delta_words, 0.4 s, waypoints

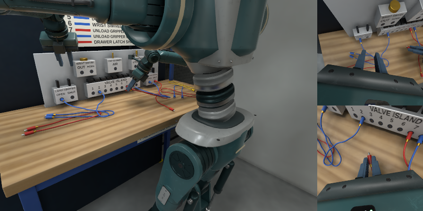R -144 267 887, -56 82 12, 21 0 98, 11. L -361 117 717, -16 84 52, 96 1 29, 26. Base. Camera 345, 1 38 93, 100 -3 0

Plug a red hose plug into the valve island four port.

R left 66 down 8 away 33 cw 29 close 11 L right 0 B500500500
